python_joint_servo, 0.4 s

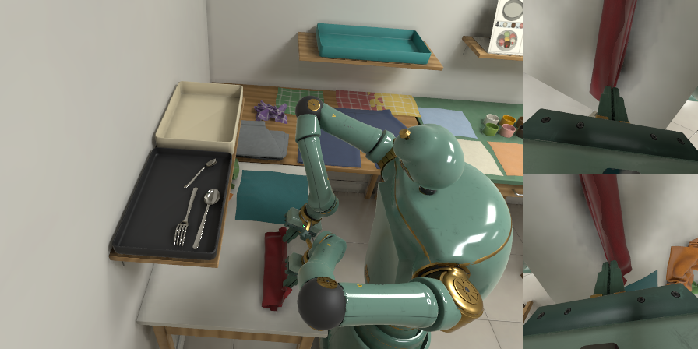R joints 124 20 -125 135 -142 79 9, 417 -92 68, 42 0 -91, 91 1 42, 2. L joints 121 17 -122 133 85 -83 56, 415 73 64, 42 0 -91, -91 0 -42, 2. Torso joints 244. Base. Camera 519 647 1028, 0 -74 -68, -100 -5 5
right.servo_j([2.160, 0.355, -2.188, 2.351, -2.481, 1.385, 0.149])
right.gripper.move(0.002)
left.servo_j([2.105, 0.304, -2.135, 2.315, 1.484, -1.454, 0.981])
left.gripper.move(0.002)
torso.move(0.244)
base.move(0.000, 0.000, 0.000)

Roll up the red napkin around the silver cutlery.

right.servo_j([2.083, 0.300, -2.259, 2.353, -2.633, 1.409, 0.259])
right.gripper.move(0.003)
left.servo_j([2.020, 0.269, -2.191, 2.309, 1.371, -1.481, 1.071])
left.gripper.move(0.003)
torso.move(0.246)
